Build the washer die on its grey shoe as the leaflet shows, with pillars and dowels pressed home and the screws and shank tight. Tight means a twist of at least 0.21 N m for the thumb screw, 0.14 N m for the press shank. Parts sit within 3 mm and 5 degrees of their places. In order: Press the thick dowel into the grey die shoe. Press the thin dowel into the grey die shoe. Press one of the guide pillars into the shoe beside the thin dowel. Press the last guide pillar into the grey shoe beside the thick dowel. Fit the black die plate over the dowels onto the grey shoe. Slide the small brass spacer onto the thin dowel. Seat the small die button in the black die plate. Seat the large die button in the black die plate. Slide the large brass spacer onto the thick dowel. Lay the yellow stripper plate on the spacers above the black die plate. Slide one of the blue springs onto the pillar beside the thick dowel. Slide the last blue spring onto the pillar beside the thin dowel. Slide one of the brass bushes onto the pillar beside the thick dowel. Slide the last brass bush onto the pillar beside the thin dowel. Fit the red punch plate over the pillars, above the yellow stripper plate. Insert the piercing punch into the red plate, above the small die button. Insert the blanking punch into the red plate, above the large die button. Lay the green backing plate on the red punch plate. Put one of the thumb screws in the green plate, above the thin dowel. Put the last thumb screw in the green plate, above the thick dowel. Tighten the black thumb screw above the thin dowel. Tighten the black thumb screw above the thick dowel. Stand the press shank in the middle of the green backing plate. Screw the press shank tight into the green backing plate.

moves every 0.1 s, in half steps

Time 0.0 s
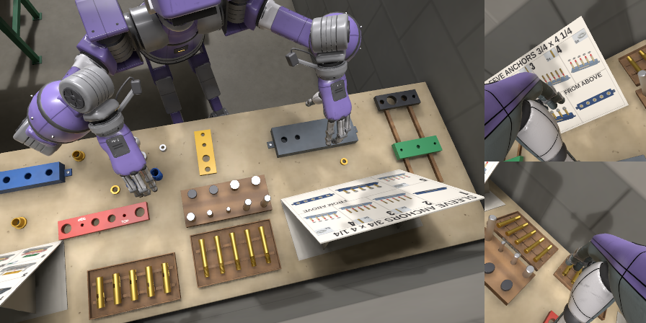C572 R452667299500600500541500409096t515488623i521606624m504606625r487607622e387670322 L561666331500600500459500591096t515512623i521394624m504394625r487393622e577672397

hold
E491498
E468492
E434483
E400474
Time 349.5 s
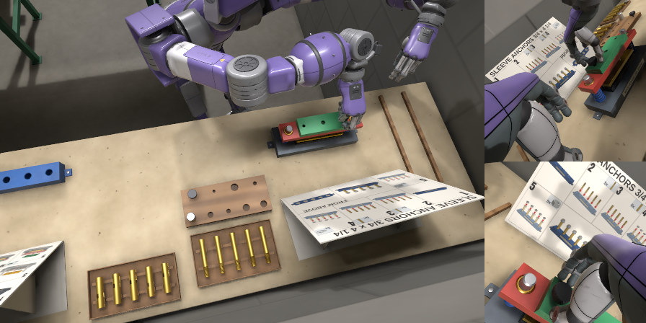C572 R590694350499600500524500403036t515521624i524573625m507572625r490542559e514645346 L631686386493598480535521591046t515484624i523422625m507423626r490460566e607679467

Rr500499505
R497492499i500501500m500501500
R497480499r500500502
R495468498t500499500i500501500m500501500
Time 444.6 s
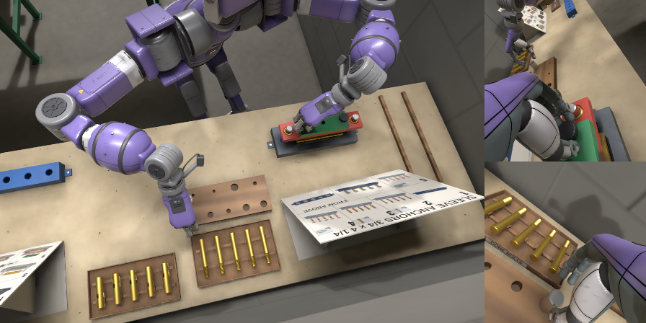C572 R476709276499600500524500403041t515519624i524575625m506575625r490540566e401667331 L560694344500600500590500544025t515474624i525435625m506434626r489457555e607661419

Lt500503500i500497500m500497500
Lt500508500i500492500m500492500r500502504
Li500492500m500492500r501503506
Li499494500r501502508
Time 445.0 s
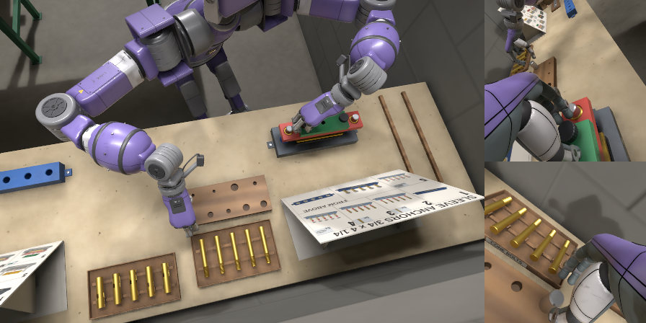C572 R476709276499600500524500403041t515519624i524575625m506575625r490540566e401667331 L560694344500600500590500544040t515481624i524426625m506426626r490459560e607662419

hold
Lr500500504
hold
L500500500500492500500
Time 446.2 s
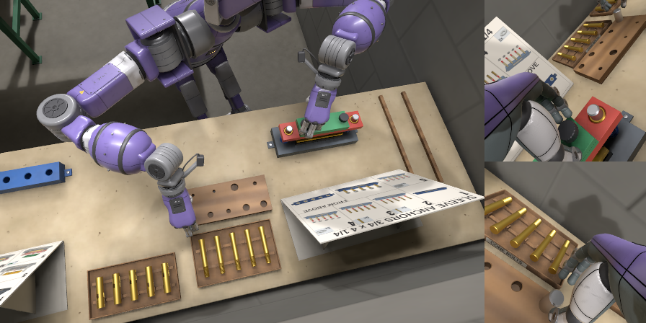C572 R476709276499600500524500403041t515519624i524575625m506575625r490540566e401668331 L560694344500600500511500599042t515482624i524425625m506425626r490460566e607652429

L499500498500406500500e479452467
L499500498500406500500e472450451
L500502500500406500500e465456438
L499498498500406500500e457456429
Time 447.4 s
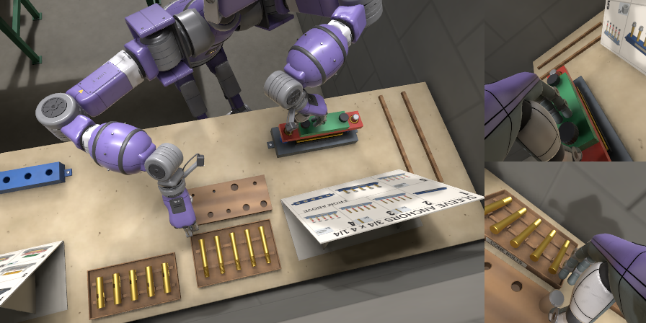C572 R476709276499600500524500403041t515519624i524575625m506575625r490540566e401667331 L560694344500600500405500468042t515482624i524425625m506425626r490460566e581632395

L500500500502416499500e462496468
L499500498500430500500e466490479
L499500498500446500500
L499500498500466500500
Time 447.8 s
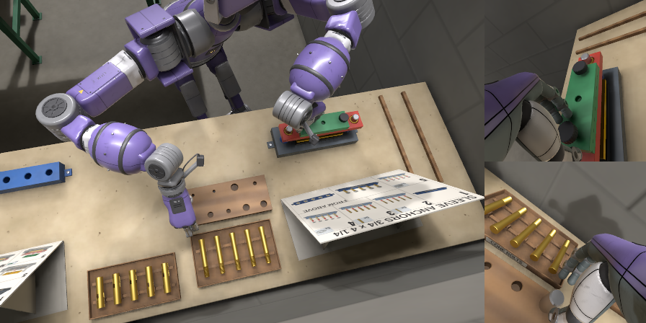C572 R476709276499600500524500403041t515519624i524575625m506575625r490540566e401667331 L560694344500600501430500429042t515482624i524425625m506425626r490460566e574631390

L500500500
hold
hold
hold
L500500500500500500500t500494500i500505500m500506499
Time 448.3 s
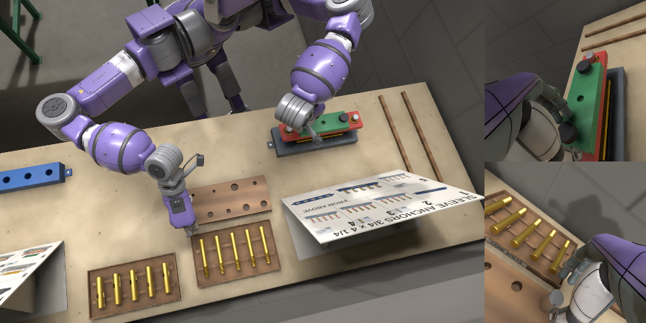C572 R476709276499600500524500403041t515519624i524575625m506575625r490540566e401667331 L560694344500600500432500427042t515482624i524425625m506425626r490460566e574632389

Lt500489500i500511500m500512500
Lt500488500i500512500m500512500
Lt500489500i500510500
Lt500502500m500501499
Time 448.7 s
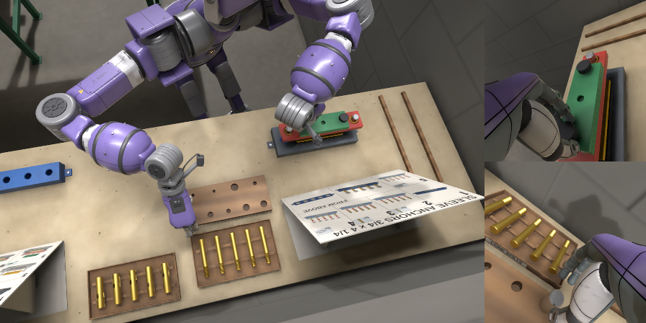C572 R476709276499600500524500403041t515519624i524575625m506575625r490540566e401667331 L560694344500600500432500427022t515473625i524436626m506435626r490460566e574632389

Lt501496498i499502499m500504498
Lt501489496i499504498m500506497r500500497
Lm500506498
L500500500500506500500t501490498r500500497
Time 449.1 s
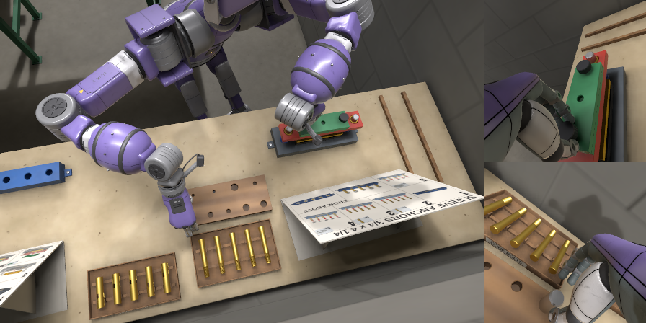C572 R476709276499600500524500403041t515519624i524575625m506575625r490540566e401667331 L560694344500600500432500427021t515472624i524436625m506436625r490460563e574632389

L500500500500518500500r500500497
L500498500500534500500t501490498
L500500500500548500500r500500497
L500500500500558500500r500500497
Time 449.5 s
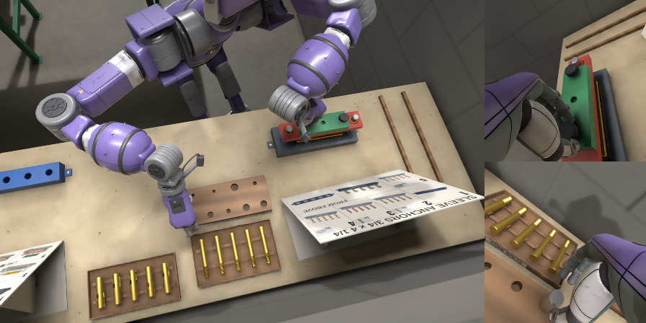C572 R476709276499600500524500403041t515519624i524575625m506575625r490540566e401667331 L560694344500600501415500448021t516472624i524436625m506436625r490460560e575631391

L500500500500566500500t500489497i499505498e520484529
L500500500500570500500t500488497m500506498r500499498e524486534
L500500500500574500500t500487497i499506499r500499498e530490538
L500500500500574500500t499486496i499507498e536496542
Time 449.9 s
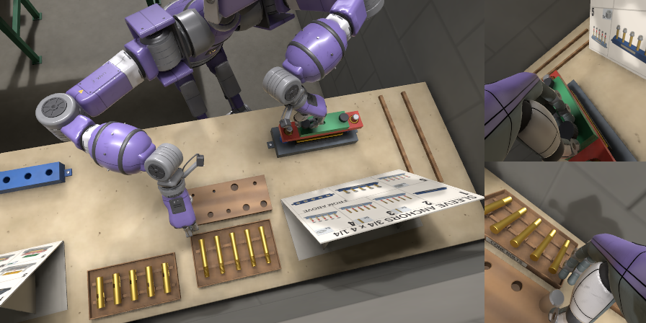C572 R476709276499600500524500403041t515519624i524575625m506575625r490540566e401667331 L560694344500600501400500496021t516472624i524436625m506436625r490459557e580629397

L501500502500572500500r500499499e539500545
L501500502500572500500m500507498e549518543
L500500500501574502500e559532546
L500500500499572503500e561546545
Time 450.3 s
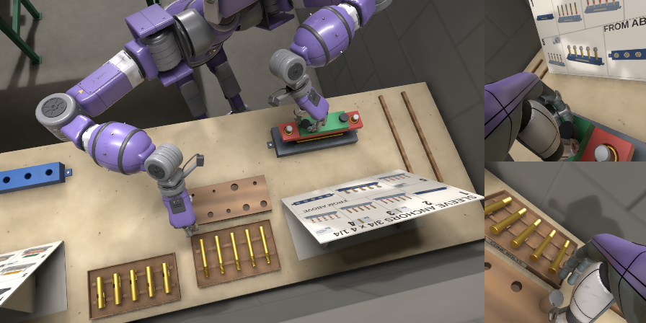C572 R476708276500600500524500403041t515519624i524575625m506575625r490540566e400667331 L560694344500600501411500546021t516472624i524436625m506436626r490458556e589632406

L501500502498572501500e559552548
L502500499500572500500e553546552
L502500499500572500500e543536556
L502498499501572502500e538532558
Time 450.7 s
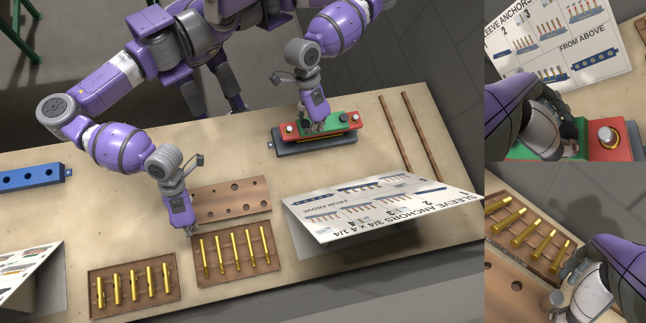C572 R476708276500600500524500403041t515519624i524575625m506575625r490540566e401667331 L560694343501600500446500584021t516472624i524437625m506436626r490458556e600640416

L502500499501572502500e533534556
L502500499501572502500e529536551
L502500499500572500500e526536544
L502500499501572502500e520532535
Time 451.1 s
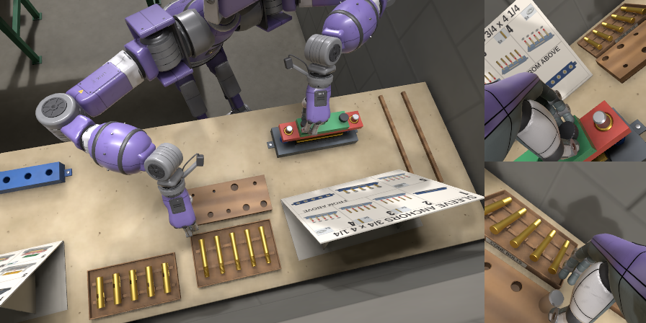C572 R476708276500600500524500403041t515519624i524575625m506575625r490540566e400667331 L560694343501600500495500600021t516472624i524437625m506437626r490458556e606647426

L502500499501572502500
L502500499501570502500
L502500499501572502500
L502500499501572502500
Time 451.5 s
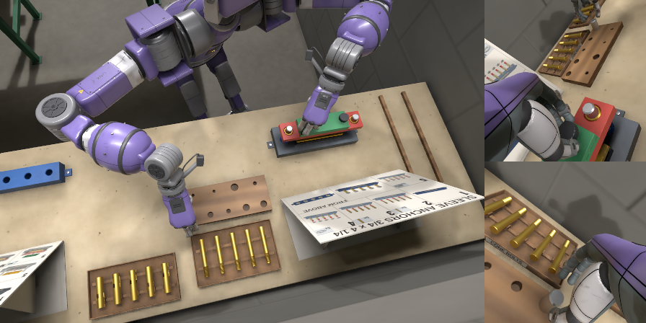C572 R476709276499600500524500403041t515519624i524575625m506575625r490540566e401667331 L560694343501600500545500589021t516472624i524436625m506437626r490458556e608654429

L500500500501572502500
L500500500501570502500e497520471
L502500499501566502500t498487496i499506498r500499499
L502500499503556501500
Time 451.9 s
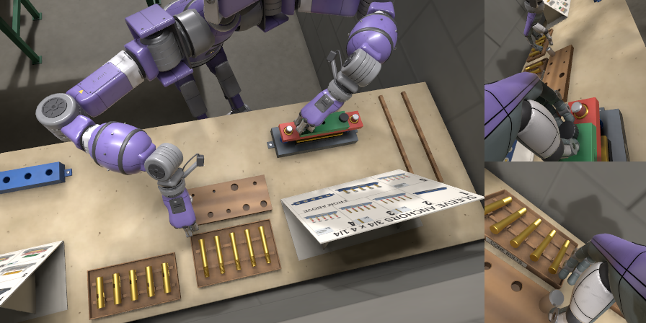C572 R476709276499600500524500403041t515519624i524575625m506575625r490540566e401667331 L560694343501600499581500559021t516472624i524436625m506436626r490457556e608659424

L500500500503544501500
L500500500503528501500
hold
hold
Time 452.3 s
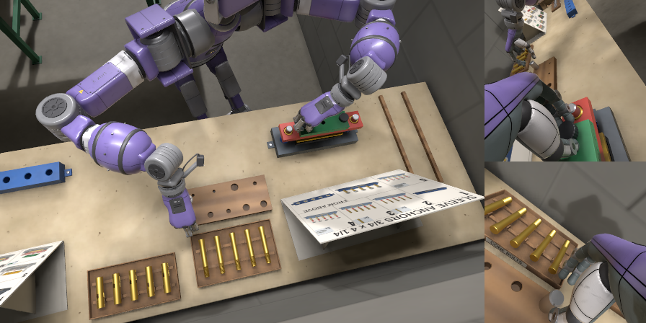C572 R476709276499600500524500403041t515519624i524575625m506575625r490540566e401667331 L560694344500600500590500545021t515472624i524436625m506436626r490457555e607661419

hold
Lt499494498i500503499m500504498
Lt501500500i500499500m500501500
Lt500501500m500499500
Lt500501500i500498500m500498500
Lt500502500i500498500m500498500
Lt500503500i500497500m500497500
Lt499508500i500492500m500490499r500502504
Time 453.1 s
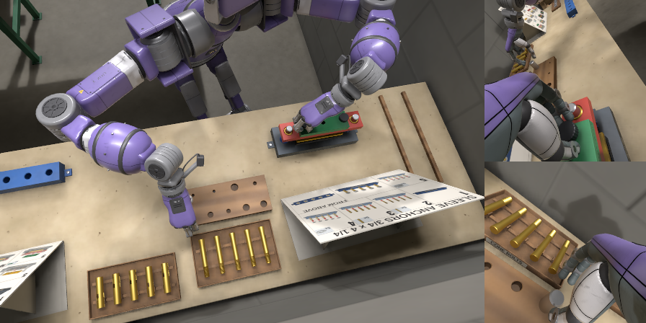C572 R476709276499600500524500403041t515519624i524575625m506575625r490540566e401667331 L560694344500600500589500545027t516475624i524433625m506433626r490457555e607661419

Lr500503506
Li500495500m500494499r500502508
Lm500499500
L500500500500492500500r500500504
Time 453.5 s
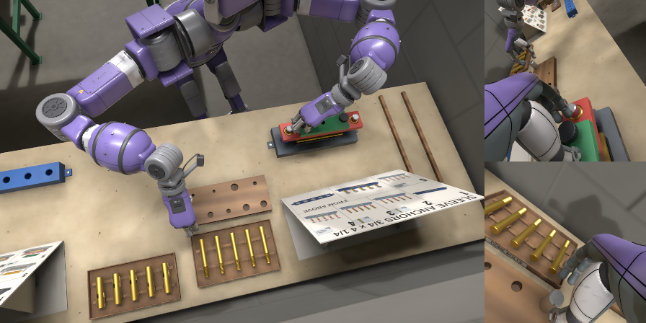C572 R476709276499600500524500403041t515519624i524575625m506575625r490540566e401667331 L560694344500600500589500545042t515482624i524426625m506424625r490460563e607661419

L500500500500478500500i500499500
L500500500500458500500e506482532
L500500500500438500500r500500501
L501498502500422500500
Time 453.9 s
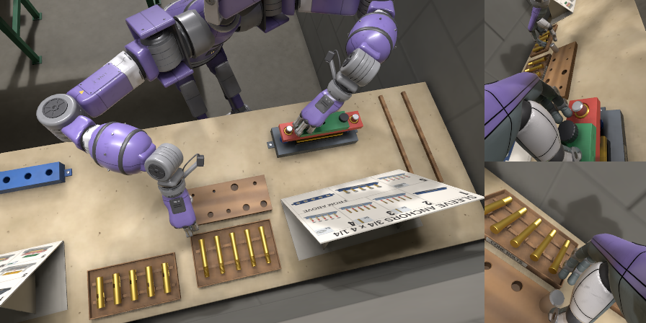C572 R476709276499600500524500403041t515519624i524575625m506575625r490540566e401668331 L560695343500600501569499572042t515482624i524425625m506425625r490460566e608658424

L500498500498412501500
L500500500498410501500
L498500501500406500500
L498498501500406500500e483452485
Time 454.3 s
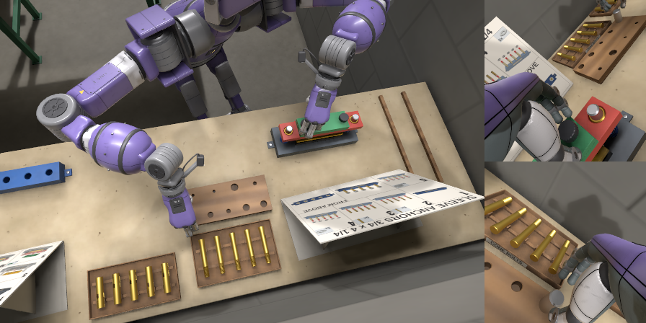C572 R476708276499600500524500403041t515519624i524575625m506575625r490540566e401667331 L560695344500600500520500598042t515482624i524425625m506425625r490460566e607651429

L499498498500406500500e479448467
L501500497500404500500e470450451
L501502497500404500500e466466434
L500500500499404498500e463480422
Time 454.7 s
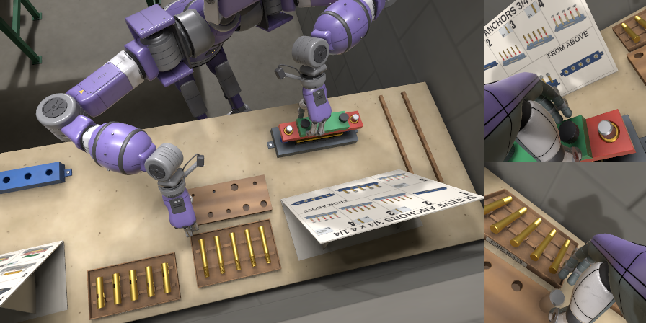C572 R476709276499600500524500403041t515519624i524575625m506575625r490540566e401667331 L560695344499600500455500589042t515482624i524425625m506425625r490460566e602642421

L500498500501406497500e457478418
L498502501502404499500e448474417
L497502499502404499500e439466427
L497500499502406499500e440472433
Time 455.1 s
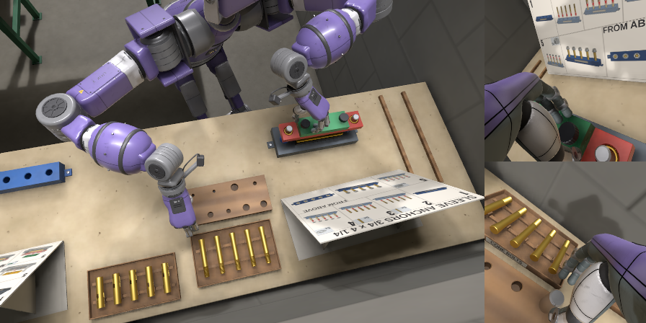C572 R476709276499600500524500403041t515519624i524575625m506575625r490540566e401667331 L560694344500600499409500542042t515482624i524425625m506425625r490460566e593637405

L500500500502406499500e444482438
L500500500502406499500e443478447
L500502500502406499500e440474457
L498500501500408500500e449484464
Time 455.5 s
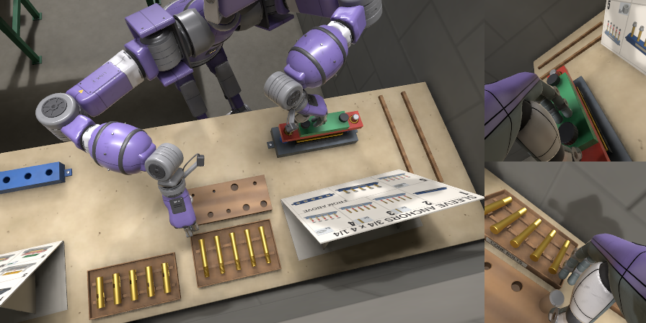C572 R476709276499600500524500403041t515519624i524575625m506575625r490540566e401667331 L560694344500600500405500468042t515482624i524425625m506425625r490460566e581632394

L498500501500418500500e464498469
L500500500500430500500e470496477
L502500499500444500500e473492485
L500500500500466500500
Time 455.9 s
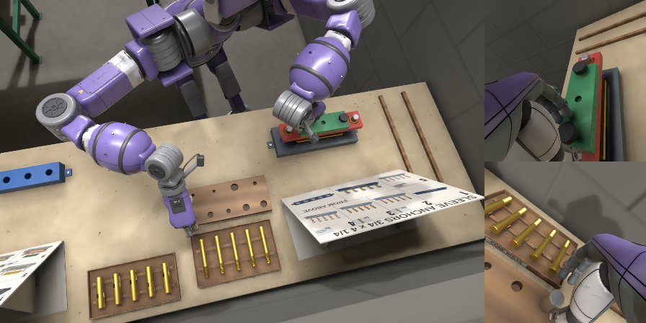C572 R476709276499600500524500403041t515519624i524575625m506575625r490540566e401667331 L560694344500600500430500429042t515482624i524425625m506425625r490460566e574631390

hold
hold
hold
L500500500500500500500t500495500i500505500m500505500
Lt500489500i500510500m500511500
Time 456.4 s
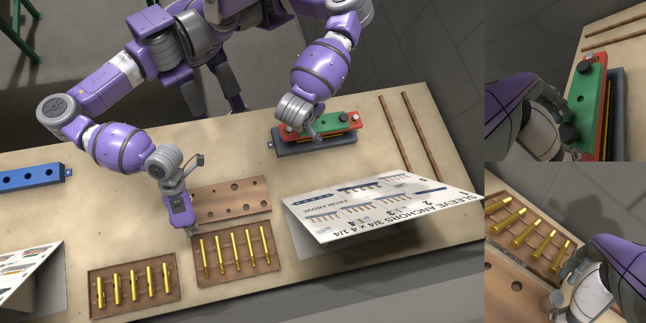C572 R476709276499600500524500403041t515519624i524575625m506575625r490540566e401667331 L560694344500600500432500427042t515482624i524425625m506425625r490460566e573631389

Lt500489500i500511500m500512500
Lt500490500i500511500m500511500
Lt500503500i500504500m500505500
Lt500499500i499500500m500501499
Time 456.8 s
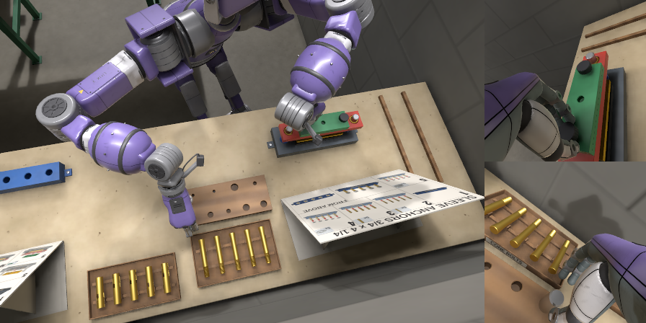C572 R476709276499600500524500403041t515519624i524575625m506575625r490540566e401667331 L560694344500600500432500427022t515473625i524437626m506436626r490460566e573631389

Lt501493498i499501499m500503498r500500499
Lt501486497i499504499m500505498r500500497
L499502498500506500500t501489497
L500502500500518500500i499505499m500506498r500500497
L500500500500534500500t501490498r500500497
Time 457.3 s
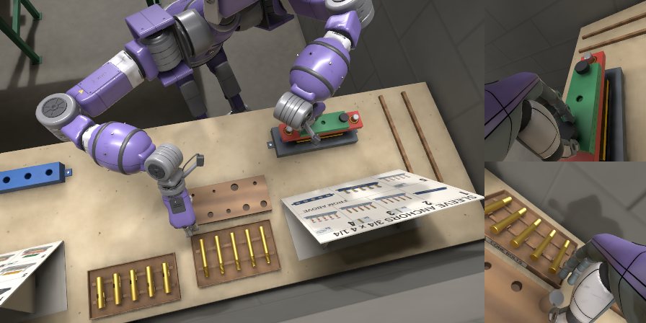C572 R476709276499600500524500403041t515519624i524575625m506575625r490540566e401667331 L560694344500600500428500430021t515472624i524436625m506436626r490460563e574631390

L500500500500548500500t500488497i499506498m500507497r500500497
L500502500500558500500r500500497
L500502500500568500500r500499497e520486529
L500502500500572500500t500487497e524486534
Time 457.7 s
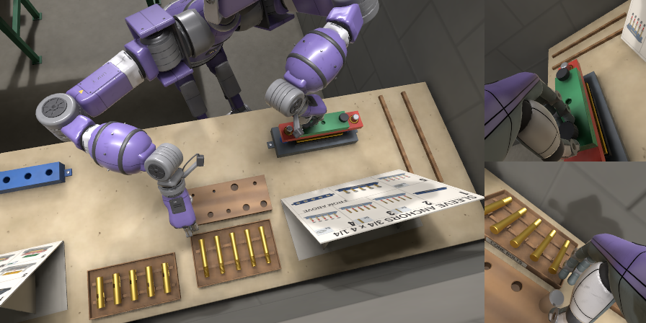C572 R476709276499600500524500403041t515519624i524575625m506575625r490540566e401667331 L560694344500600500407500464021t516472624i524437625m506437625r490459559e577629394

L500500500500572500500t500486496i499506498m500507497r500499498e529490536
L500500500501572502500r500499498e535496540
L501500502501572502500e542504542
L501500502500574500500t499486496r500499499e555526541
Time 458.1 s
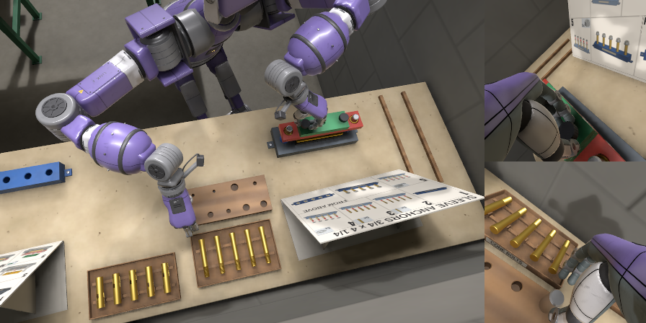C572 R476709276499600500524500403041t515519624i524575625m506575625r490540566e401667331 L560694344500600501401500515021t516472624i524437625m507437625r490458556e584628402

L501500502500572500500e557536542
L501500502500572500500e560548543
L500500500500574500500e556546549
L500500500500570500500
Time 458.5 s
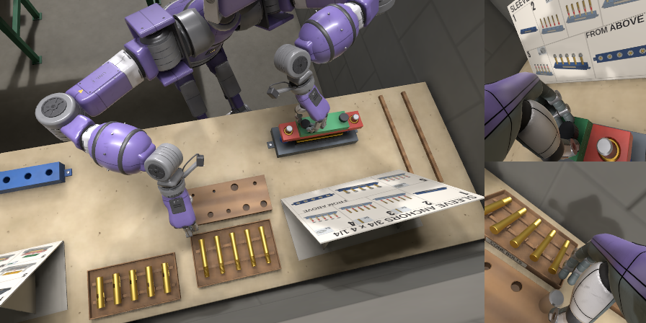C572 R476708276500600500524500403041t515519624i524575625m506575625r490540566e400667331 L560694344501600500418500557021t516472624i524436625m507436625r490457556e595636410

L501500502501572502500
L501500502501572502500
L501500502499572503500e535534557
L501502502499572503500e529532553
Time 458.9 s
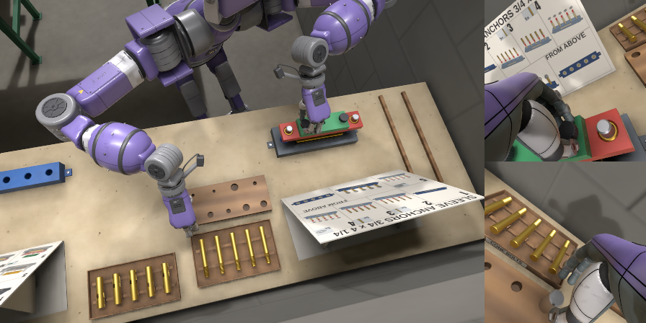C572 R476709276499600500524500403041t515519624i524575625m506575625r490540566e400667331 L560694343501600500463500593021t515472624i524436625m507436625r490457556e603644422

L503502501501572502500
L503500501501574502500
L502500499501572502500
L502500499501572502500
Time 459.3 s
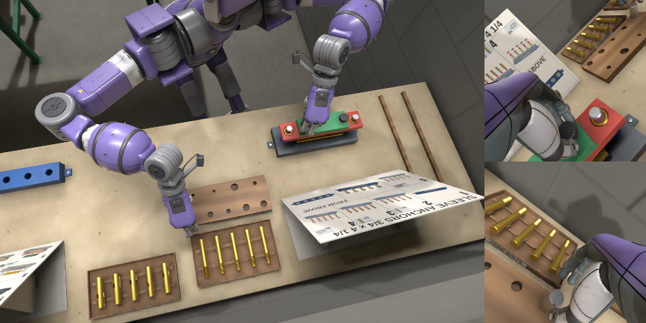C572 R476709276499600500524500403041t515519624i524575625m506575625r490540566e400666331 L560694343501600500515500599021t515472624i524436625m507436625r490457556e607651429

L503500501501570502500
L503502501501570502500
L502502499501572502500e501524480
L502502499501570502500
